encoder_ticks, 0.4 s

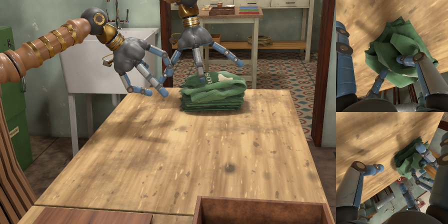R joints -1 -9 -44 115 -23 -69 28, 514 129 127, 63 22 -74, 72 17 67, 69, tips 0 -44 179, 146 0 157, 0 45 179, -146 0 158. L joints 62 61 -106 100 59 -67 -44, 660 259 106, 17 -17 -97, -2 98 -18, 42, tips 0 31 179, 143 0 160, 0 -31 179, -146 0 157. Torso joints 513. Camera 611 -1205 500, -5 94 -34, 100 4 -3
2036,1944,1546,3360,1784,1258,2368,69,0,-44,179,146,0,157,0,45,179,-146,0,158,2757,2745,843,3188,2716,1283,1549,42,0,31,179,143,0,160,0,-31,179,-146,0,157,513

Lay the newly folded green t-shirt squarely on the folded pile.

2036,1944,1546,3360,1784,1258,2368,69,0,-44,179,146,0,158,0,44,179,-146,0,158,2757,2745,843,3188,2716,1283,1550,28,0,23,177,146,0,157,0,-22,177,-145,0,158,513
